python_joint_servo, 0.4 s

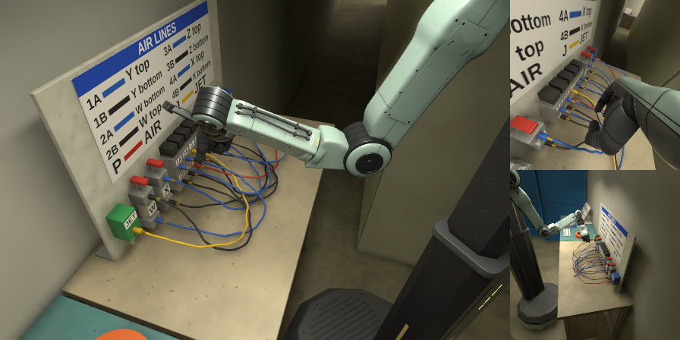R joints -62 14 101 -38 -107 104, 434 390 207, 18 28 -94, 65 -75 -10, 10, tips 22 36 128, 24 77 130, 8 53 89, -13 49 80. Torso joints 843. Base. Camera -246 604 762, 66 -36 -66, -48 -88 0
arm.servo_j([-1.080, 0.243, 1.755, -0.655, -1.861, 1.820])
arm.gripper.move(0.010)
arm.move_thumb(0.022, 0.036, 0.128)
arm.move_index(0.024, 0.077, 0.130)
arm.move_middle(0.008, 0.053, 0.089)
arm.move_ring(-0.013, 0.049, 0.080)
torso.move(0.843)
base.move(0.000, 0.000, 0.000)

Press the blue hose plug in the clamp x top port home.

arm.servo_j([-1.250, 0.249, 1.721, -0.635, -1.900, 1.975])
arm.move_ring(-0.014, 0.049, 0.079)
